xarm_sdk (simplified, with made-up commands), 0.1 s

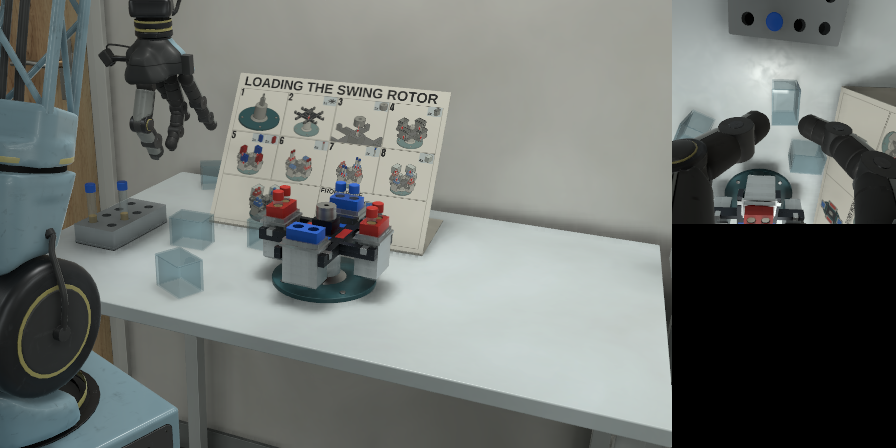R 513 367 186, 5 2 -100, 92 39 6, 24, tips 0 -25 175, 30 124 157, 0 23 178, -30 115 166. Base. Camera -213 -663 514, 70 61 -36, 67 -74 3
arm.set_servo_cartesian([513.1, 366.5, 185.8, 176.8, 0.3, 113.0])
arm.set_gripper_position(136)
arm.move_thumb(0.0, -24.7, 175.4)
arm.move_index(30.3, 124.4, 156.9)
arm.move_middle(0.0, 22.9, 177.7)
arm.move_ring(-30.3, 114.5, 165.5)
base.move(0.0, 0.0, 0.0)

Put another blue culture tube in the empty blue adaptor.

arm.set_servo_cartesian([492.3, 400.0, 178.6, 177.1, -0.3, 113.5])
arm.set_gripper_position(137)
arm.move_thumb(0.0, -24.4, 175.3)
arm.move_index(30.3, 124.4, 156.8)
arm.move_middle(0.0, 22.5, 177.6)
arm.move_ring(-30.3, 119.5, 161.0)
